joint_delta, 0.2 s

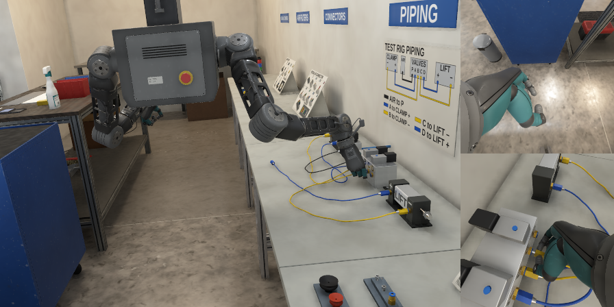R joints -50 9 56 106 23 -73 146, 9 -685 836, 45 -38 -81, -88 -4 -47, 3, tips 13 35 105, 18 60 108, 6 45 63, -11 43 56. L joints 16 15 -25 115 -1 -115 145, 507 198 991, 53 -27 -80, 28 -84 47, 13, tips 17 -27 106, 17 -67 108, 6 -44 74, -10 -41 66. Torso joints 461. Base. Camera -1489 -251 1447, 95 5 -31, 2 -100 -9

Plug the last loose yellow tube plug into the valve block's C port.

R503504501495498503498497t506517491i504482488m500500500r500500500 L501497498499499500502501t500500500i501500500m500500500r500500500 B500500500
